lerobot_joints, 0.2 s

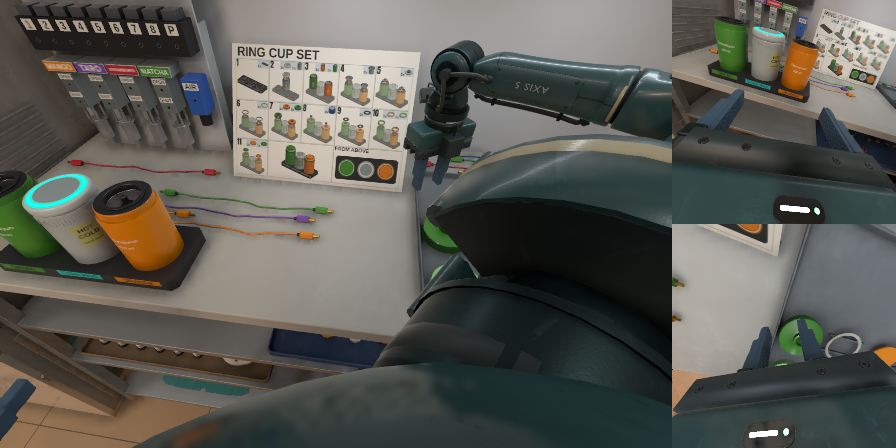R joints 86 107 -89 109 -90 87 27, 277 -539 105, 0 0 -100, -43 -90 0, 37. L joints 49 73 -81 129 -53 -13 -63, 433 129 128, 66 -73 -18, -74 -67 0, 105. Torso joints 399. Base. Head -48 46. Camera 84 -60 478, 47 -52 -72, -74 -67 0
{"right_j1.pos": 86.1, "right_j2.pos": 107.3, "right_j3.pos": -89.2, "right_j4.pos": 109.4, "right_j5.pos": -89.7, "right_j6.pos": 87.0, "right_j7.pos": 27.4, "right_grip.pos": 33, "left_j1.pos": 49.2, "left_j2.pos": 72.7, "left_j3.pos": -81.3, "left_j4.pos": 129.2, "left_j5.pos": -52.9, "left_j6.pos": -12.5, "left_j7.pos": -63.4, "left_grip.pos": 96, "t1.pos": 399.2, "forward.pos": 0.0, "left.pos": 0.0, "turn_left.pos": 0.0, "pan.pos": -47.7, "tilt.pos": 45.7}

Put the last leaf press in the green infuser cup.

{"right_j1.pos": 88.7, "right_j2.pos": 112.4, "right_j3.pos": -93.7, "right_j4.pos": 102.5, "right_j5.pos": -90.7, "right_j6.pos": 85.1, "right_j7.pos": 23.5, "right_grip.pos": 33, "left_j1.pos": 47.0, "left_j2.pos": 72.3, "left_j3.pos": -79.7, "left_j4.pos": 128.7, "left_j5.pos": -54.2, "left_j6.pos": -12.3, "left_j7.pos": -62.9, "left_grip.pos": 96, "t1.pos": 403.8, "forward.pos": 0.2, "left.pos": 0.1, "turn_left.pos": 0.0, "pan.pos": -47.6, "tilt.pos": 45.7}
